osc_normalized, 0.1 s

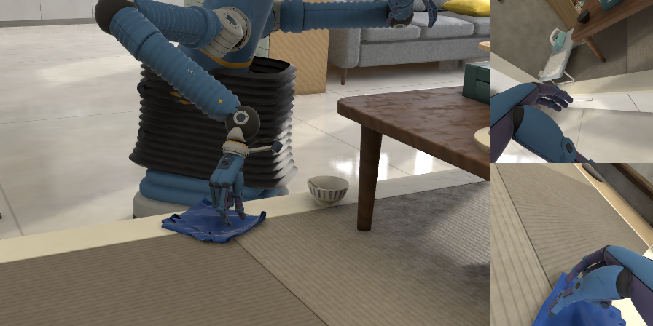R 440 -966 51, 15 1 -99, -26 -96 -5, 24, tips 16 13 144, 15 70 142, 6 34 80, -9 31 70. L 703 -28 426, 0 0 -100, -100 0 0, 116, tips 15 27 139, 23 -111 142, 6 -111 142, -10 -112 137. Camera 993 -2520 749, -31 90 -32, 94 33 2

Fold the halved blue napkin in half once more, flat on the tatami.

[0.002, 0.001, -0.051, -0.002, 0.006, -0.013, 0.57, 0.000, 0.000, 0.000, 0.000, 0.000, 0.000, 0.000, 0.000, 0.000, 0.000, 0.000, 0.000, 0.000, 0.000, 0.000, 0.000, 0.000, 0.000, -1.00, 0.000, 0.000, 0.000, 0.000, 0.000, 0.000, 0.000, 0.000, 0.000, 0.000, 0.000, 0.000]
